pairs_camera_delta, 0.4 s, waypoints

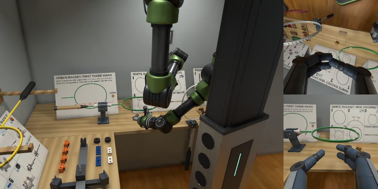R -2 123 1291, -19 -19 96, 97 -16 17, 29, tips 0 -24 145, 12 22 146, -12 22 146. L 158 -32 1272, 16 63 76, -95 30 -5, 0, tips 0 5 128, 12 -5 130, -12 -4 130. Base. Camera 1561, 3 -91 -42

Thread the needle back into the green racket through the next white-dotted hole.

R: position x=+0 y=+0 z=+0 grip=-1 thumb thumb_x=+0 thumb_y=+0 thumb_z=+0 index index_x=+0 index_y=+0 index_z=+0 middle middle_x=+0 middle_y=+0 middle_z=+0 | L: thumb thumb_x=+0 thumb_y=-2 thumb_z=-1 index index_x=+0 index_y=+2 index_z=-2 middle middle_x=+0 middle_y=+2 middle_z=-1 | base forward=+0 left=+0 turn_left=+0.0
